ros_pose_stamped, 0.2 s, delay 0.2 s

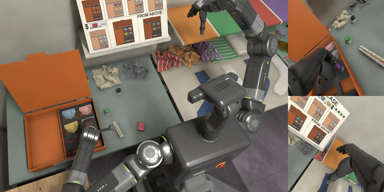R 470 -149 1307, 0 0 -100, 100 0 0, 96, tips 15 -12 123, 21 106 124, 4 106 125, -13 107 122, -28 104 102. L 310 405 856, 0 0 -100, -100 1 0, 11, tips 15 -27 124, 15 -62 125, 7 -45 63, -10 -43 56, -22 -42 50. Base. Camera -132 360 1901, 46 -23 -86, -34 -94 7
right_pose: {position: {x: 0.4699, y: -0.1489, z: 1.3067}, orientation: {x: 0.708, y: 0.706, z: 0.000, w: 0.001}}
right_gripper: {position: 0.0960}
right_thumb: {thumb_x: 0.0150, thumb_y: -0.0120, thumb_z: 0.1231}
right_index: {index_x: 0.0211, index_y: 0.1056, index_z: 0.1242}
right_middle: {middle_x: 0.0040, middle_y: 0.1062, middle_z: 0.1253}
right_ring: {ring_x: -0.0125, ring_y: 0.1067, ring_z: 0.1216}
right_little: {little_x: -0.0281, little_y: 0.1044, little_z: 0.1022}
left_pose: {position: {x: 0.3096, y: 0.4051, z: 0.8564}, orientation: {x: 0.705, y: -0.709, z: -0.001, w: 0.001}}
left_gripper: {position: 0.0109}
left_thumb: {thumb_x: 0.0153, thumb_y: -0.0273, thumb_z: 0.1241}
left_index: {index_x: 0.0154, index_y: -0.0616, index_z: 0.1252}
left_middle: {middle_x: 0.0066, middle_y: -0.0449, middle_z: 0.0628}
left_ring: {ring_x: -0.0100, ring_y: -0.0434, ring_z: 0.0556}
left_little: {little_x: -0.0219, little_y: -0.0420, little_z: 0.0504}
base: {forward: 0.0000, left: 0.0000, turn_left: 0.000}

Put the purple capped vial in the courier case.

right_pose: {position: {x: 0.4695, y: -0.1492, z: 1.3067}, orientation: {x: 0.708, y: 0.706, z: 0.000, w: 0.001}}
right_thumb: {thumb_x: 0.0149, thumb_y: -0.0119, thumb_z: 0.1231}
left_pose: {position: {x: 0.3095, y: 0.4046, z: 0.8516}, orientation: {x: 0.705, y: -0.709, z: 0.000, w: 0.001}}
left_gripper: {position: 0.0000}
left_thumb: {thumb_x: 0.0158, thumb_y: -0.0290, thumb_z: 0.1235}
left_index: {index_x: 0.0158, index_y: -0.0603, index_z: 0.1247}
left_middle: {middle_x: 0.0065, middle_y: -0.0444, middle_z: 0.0631}
left_ring: {ring_x: -0.0103, ring_y: -0.0428, ring_z: 0.0558}
left_little: {little_x: -0.0215, little_y: -0.0421, little_z: 0.0504}
base: {forward: 0.0001, left: -0.0001, turn_left: 0.000}
